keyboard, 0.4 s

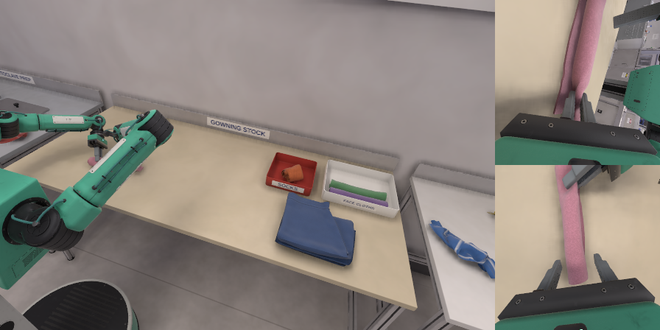R -549 833 1044, -24 94 24, 5 -23 97, 64. L -713 872 1076, 21 59 -78, -3 -79 -61, 11. Base. Camera 901, 4 62 78, 100 -7 0

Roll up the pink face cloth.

R> f12 s1 i7 e4 l1 L> x3
